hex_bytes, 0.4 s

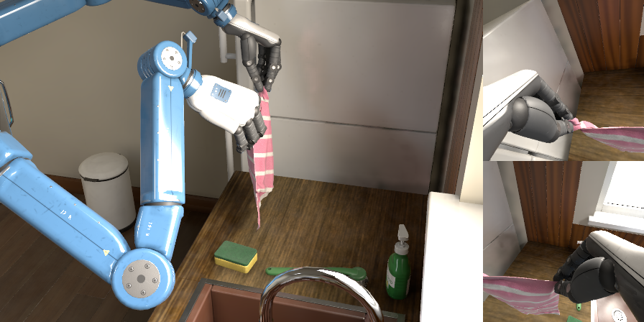R -14 655 1221, 19 87 44, 92 -1 -39, 0, tips 20 58 177, 31 74 179, 5 72 177, -18 70 173, -39 73 155. L 31 641 1453, 5 98 -18, -96 -1 -29, 0, tips 21 -56 178, 30 -75 179, 6 -70 178, -17 -70 173, -40 -73 155. Camera 1001, -2 52 86, 100 4 0

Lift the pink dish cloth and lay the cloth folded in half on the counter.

8C88267327E964966AFFF8008008008008008008008008008008008008008008008018378E07A58F8945FF7800800800800800800800800800800800800800800800
